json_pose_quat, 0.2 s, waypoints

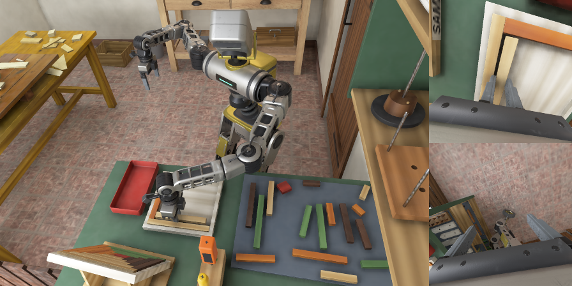R 199 -453 175, 0 0 -100, -87 -50 0, 110. L 578 170 44, -1 -1 -100, -82 -57 1, 21. Base. Camera 828 750 1049, -44 -53 -72, -71 70 -8
{"right": {"position": [0.199, -0.453, 0.175], "rotation": [0.001, 0.866, -0.501, -0.001], "gripper": 0.110}, "left": {"position": [0.578, 0.170, 0.044], "rotation": [0.004, 0.887, -0.462, -0.001], "gripper": 0.021}, "base": [0.000, 0.000, 0.000]}

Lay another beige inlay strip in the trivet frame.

{"right": {"position": [0.198, -0.452, 0.175], "rotation": [0.002, 0.868, -0.496, -0.001]}, "left": {"position": [0.580, 0.170, 0.042], "rotation": [0.002, 0.889, -0.458, 0.002], "gripper": 0.012}}
